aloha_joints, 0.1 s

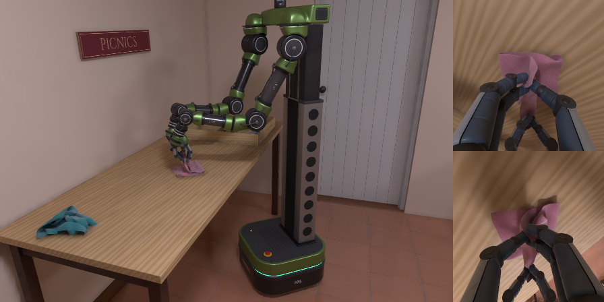R joints -15 21 80 1 -73 -167, 593 -57 86, -24 10 -97, -97 -9 23, 0, tips 0 -7 145, 12 3 146, -12 1 146. L joints -16 21 80 0 -73 -166, 590 49 86, -24 -10 -97, 97 -9 -23, 0, tips 0 8 146, 12 -9 147, -12 -5 148. Torso joints 708. Base. Camera 878 1699 726, -28 -90 -34, -95 31 -3
[-0.281, 0.361, 1.399, 0.008, -1.277, -2.894, 0.00, 0.000, 0.008, 0.146, 0.012, -0.009, 0.147, -0.012, -0.005, 0.148, -0.267, 0.364, 1.393, 0.015, -1.275, -2.917, 0.00, 0.000, -0.007, 0.145, 0.012, 0.003, 0.146, -0.012, 0.001, 0.146, 0.708, 0.000, 0.000, 0.000]

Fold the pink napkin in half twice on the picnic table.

[-0.279, 0.382, 1.349, 0.009, -1.258, -2.896, 0.00, 0.000, 0.000, 0.143, 0.012, -0.005, 0.145, -0.012, 0.004, 0.145, -0.261, 0.389, 1.336, 0.023, -1.251, -2.923, 0.00, 0.000, -0.003, 0.143, 0.012, 0.000, 0.145, -0.012, -0.002, 0.145, 0.708, 0.000, 0.000, 0.000]
